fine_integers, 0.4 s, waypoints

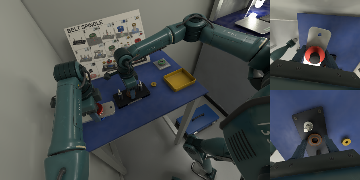R 541 -68 35, 0 0 -100, 81 -59 0, 59. L 564 124 114, 0 -1 -100, 72 -69 1, 58. Base. Camera 259 245 545, 40 -50 -77, -85 -51 -11
54065,-6830,3479,-27983,-14245,-71,5878,56416,12375,11426,28803,12228,-89,5764,0,0,0

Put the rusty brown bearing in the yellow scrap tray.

54065,-6830,3079,-27941,-14383,-255,5878,56368,12362,11668,28799,12226,-83,4768,-19,-5,-3
